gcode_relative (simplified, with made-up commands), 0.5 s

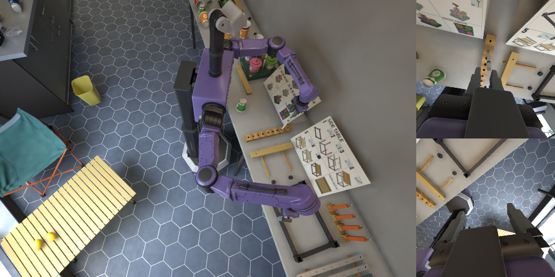R 412 -574 431, 0 0 -100, 0 -100 0, 94. L 545 18 242, -1 1 -100, 43 -90 -1, 23. Base. Camera 131 -691 1264, -7 40 -91, 99 17 0

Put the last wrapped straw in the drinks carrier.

T2 G91 G1 X0.6 Y-1.1 Z0.0
